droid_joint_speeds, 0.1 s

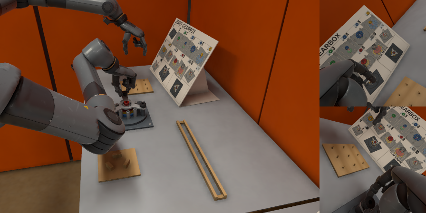R joints 47 11 -65 96 13 -87 71, 517 141 78, 0 2 -100, 99 16 0, 11, tips 16 28 123, 25 66 125, 6 45 64, -13 42 57. L joints 69 79 -73 92 103 -43 -12, 660 320 163, 0 0 -100, -82 58 0, 45, tips 16 -4 124, 27 -88 125, 6 -44 75, -13 -41 67. Torso joints 642. Base. Camera 170 -708 559, 44 73 -52, 86 -51 0

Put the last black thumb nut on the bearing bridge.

[-0.04, 0.02, -0.02, 0.08, -0.03, -0.04, 0.02, 0.86, 0.000, -0.016, -0.001, 0.001, 0.011, -0.001, 0.000, 0.000, 0.000, 0.000, 0.000, 0.000, 0.00, 0.00, 0.00, 0.00, 0.00, 0.00, 0.00, 0.53, 0.000, 0.000, 0.000, 0.000, 0.000, 0.000, 0.000, 0.000, 0.000, 0.000, 0.000, 0.000, 0.000, 0.000, 0.000, 0.00]
